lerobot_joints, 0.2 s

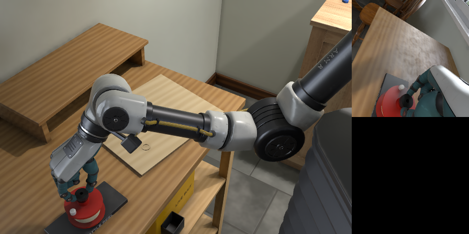R joints 26 0 85 17 -78 -27, 566 -178 908, 0 0 -100, 88 48 0, 11, tips 14 28 125, 16 64 125, 7 44 70, -10 42 62, -21 41 56. Torso joints 435. Camera 433 301 1548, -9 -73 -68, -99 12 1
{"j1.pos": 25.7, "j2.pos": -0.1, "j3.pos": 85.3, "j4.pos": 17.0, "j5.pos": -77.9, "j6.pos": -27.2, "grip.pos": 12, "thumb_x.pos": 13.6, "thumb_y.pos": 28.2, "thumb_z.pos": 124.7, "index_x.pos": 15.8, "index_y.pos": 64.4, "index_z.pos": 124.7, "middle_x.pos": 6.5, "middle_y.pos": 44.4, "middle_z.pos": 70.0, "ring_x.pos": -10.2, "ring_y.pos": 41.9, "ring_z.pos": 62.3, "little_x.pos": -21.4, "little_y.pos": 40.9, "little_z.pos": 56.3, "t1.pos": 435.4}

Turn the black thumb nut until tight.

{"j1.pos": 25.6, "j2.pos": -0.2, "j3.pos": 85.4, "j4.pos": 16.9, "j5.pos": -78.0, "j6.pos": -27.1, "grip.pos": 12, "thumb_x.pos": 16.5, "thumb_y.pos": 25.8, "thumb_z.pos": 124.7, "index_x.pos": 14.5, "index_y.pos": 67.8, "index_z.pos": 124.8, "middle_x.pos": 6.5, "middle_y.pos": 44.4, "middle_z.pos": 69.1, "ring_x.pos": -10.3, "ring_y.pos": 41.8, "ring_z.pos": 62.0, "little_x.pos": -21.3, "little_y.pos": 41.0, "little_z.pos": 55.9, "t1.pos": 435.4}
